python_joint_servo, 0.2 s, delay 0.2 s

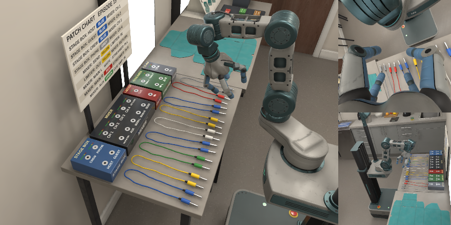R joints 38 -36 6 102 -64 108 44, 385 -114 1032, -44 -26 -86, 82 27 -50, 92, tips 0 -58 157, 53 0 157, 0 53 157, -53 0 157. Torso joints 530. Base. Camera 286 845 1758, 24 -69 -68, -94 -35 2
arm.servo_j([0.661, -0.628, 0.100, 1.788, -1.111, 1.885, 0.772])
arm.gripper.move(0.092)
arm.move_thumb(0.000, -0.058, 0.157)
arm.move_index(0.053, 0.000, 0.157)
arm.move_middle(0.000, 0.053, 0.157)
arm.move_ring(-0.053, 0.000, 0.157)
torso.move(0.530)
base.move(0.000, 0.000, 0.000)

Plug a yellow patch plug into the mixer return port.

arm.servo_j([0.624, -0.614, 0.216, 1.766, -0.981, 1.867, 0.940])
arm.gripper.move(0.081)
arm.move_thumb(0.000, -0.051, 0.157)
arm.move_index(0.048, 0.000, 0.157)
arm.move_middle(0.000, 0.049, 0.157)
arm.move_ring(-0.048, 0.000, 0.157)
